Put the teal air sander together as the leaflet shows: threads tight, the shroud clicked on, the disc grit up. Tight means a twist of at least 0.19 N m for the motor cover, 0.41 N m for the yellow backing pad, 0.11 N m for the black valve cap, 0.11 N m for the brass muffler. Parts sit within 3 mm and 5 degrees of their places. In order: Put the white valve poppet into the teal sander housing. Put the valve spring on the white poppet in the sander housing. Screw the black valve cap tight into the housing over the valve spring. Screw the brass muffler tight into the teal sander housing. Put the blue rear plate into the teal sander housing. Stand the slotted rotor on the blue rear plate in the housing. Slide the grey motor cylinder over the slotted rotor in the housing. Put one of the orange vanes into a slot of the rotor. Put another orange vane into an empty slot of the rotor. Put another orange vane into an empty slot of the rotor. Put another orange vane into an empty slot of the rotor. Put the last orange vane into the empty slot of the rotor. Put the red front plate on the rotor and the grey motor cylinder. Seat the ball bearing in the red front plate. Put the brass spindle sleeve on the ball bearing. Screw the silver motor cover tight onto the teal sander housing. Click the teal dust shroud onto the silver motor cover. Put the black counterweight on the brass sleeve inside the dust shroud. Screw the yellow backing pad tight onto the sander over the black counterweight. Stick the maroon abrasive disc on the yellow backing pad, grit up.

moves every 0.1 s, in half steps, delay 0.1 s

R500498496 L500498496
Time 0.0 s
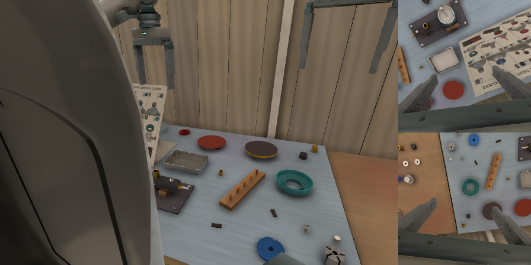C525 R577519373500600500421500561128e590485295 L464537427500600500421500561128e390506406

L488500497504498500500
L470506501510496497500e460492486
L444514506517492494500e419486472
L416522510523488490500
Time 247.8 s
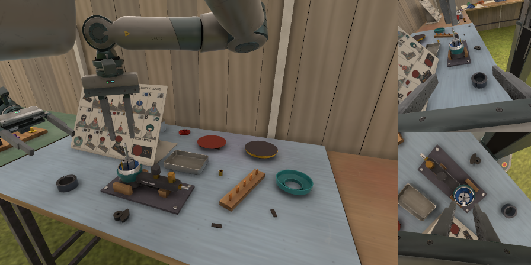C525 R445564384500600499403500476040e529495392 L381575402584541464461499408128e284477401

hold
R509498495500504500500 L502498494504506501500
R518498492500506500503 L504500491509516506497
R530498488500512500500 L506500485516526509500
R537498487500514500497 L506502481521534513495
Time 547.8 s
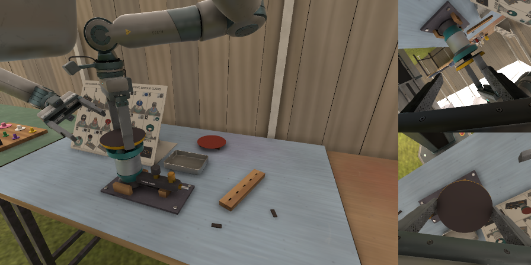C525 R445565384500600499448501586124e528485396 L415560398582519447556459572103e297494412

R501498496500542500500
R501498496500544500500
R501498496500544500500
R501498496500544500500
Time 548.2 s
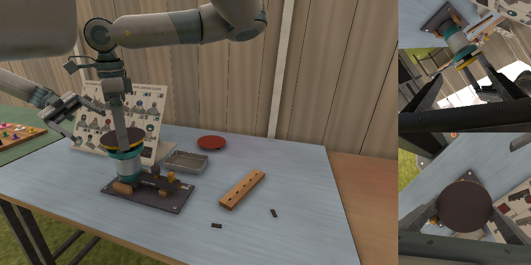C525 R445565384500600499466501594124e528488395 L415560398582519447556459572103e297494412

R501498496500544500500
R501498496500544500500
R501498496500544500500
R501498496500544500500
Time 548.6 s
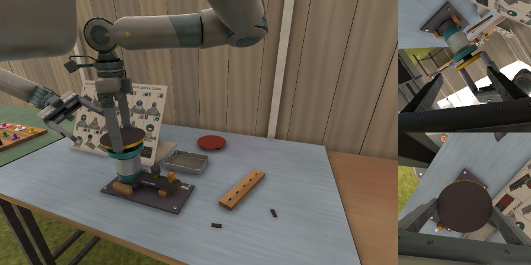C525 R445565384500600499489501599124e529492393 L415560398582519447556459572103e297494412

R501498496500544500500
R501498498500544500500
R501498496500544500500
R501498496500544500500
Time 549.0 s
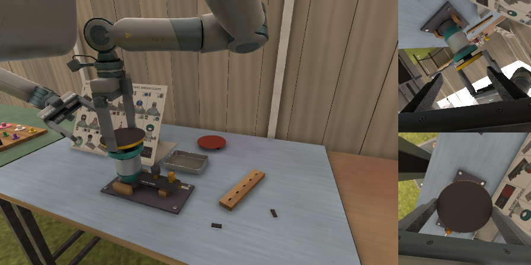C525 R445565384500600499512501599124e529495391 L415560398582519447556459572103e297494412

R501498498500544500500
R503498499500544500500
R503498499500542500500
hold
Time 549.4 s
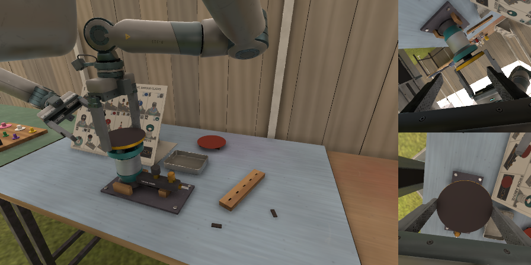C525 R445565384500600500535501594124e529499389 L415560398582519447556459572103e297494412

hold
hold
hold
hold
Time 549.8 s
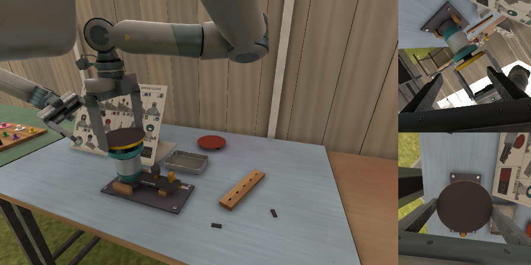C525 R445565384500600500546501589124e530501388 L415560398582519447556459572103e297494412

R501498496500512500500
R501498496500542500500
R503498499500574500500
R501500498500596500500
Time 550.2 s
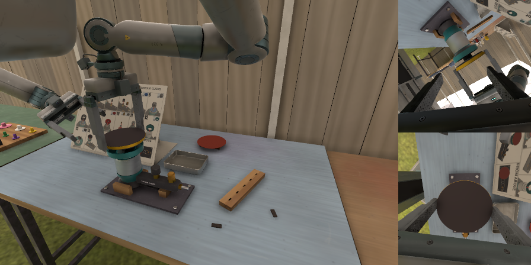C525 R445565384500600500555501584124e530502388 L415560398582519447556459572103e297494412

R501500496500608500500
R501500496500612500500
R501500496500614500500
R501500496500614500500
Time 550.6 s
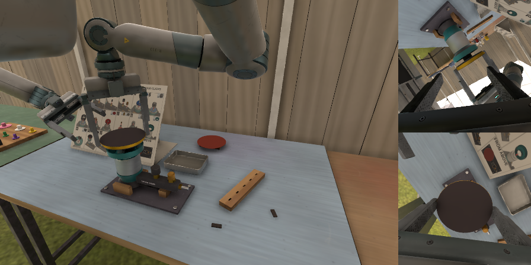C525 R445565384500600500591501542124e529510383 L415560398582519447556459572103e297494412

R501498496500614500500
R501498496500614500500
R501498496501616498500
R501498496501616498500
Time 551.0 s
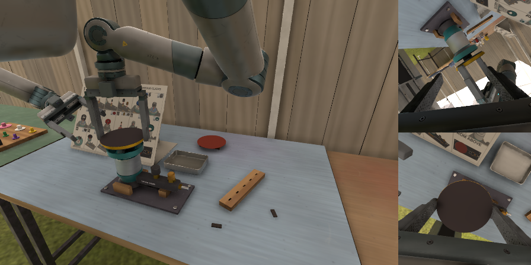C525 R445565384499600500599500483124e527519377 L415560398582519447556459572103e297494412

R501498496501616498500
R501498496500614500500
R501498496500614500500
R501498496500604500500
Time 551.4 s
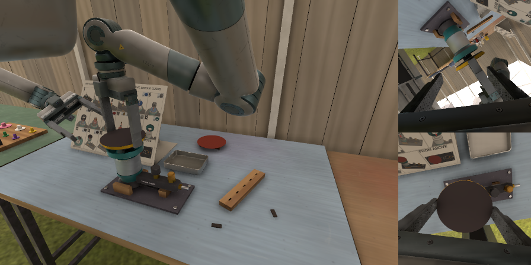C525 R445565384500600500571500430124e523528370 L415560398582519447556459572103e297494412

R501498496500574500500
R501498496500542500500
hold
hold
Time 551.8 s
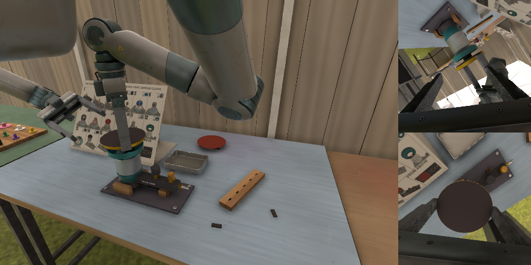C525 R445565384500600500539500408124e522530368 L415560398582519447556459572103e297494412

hold
hold
R501498496500500500515
hold
hold
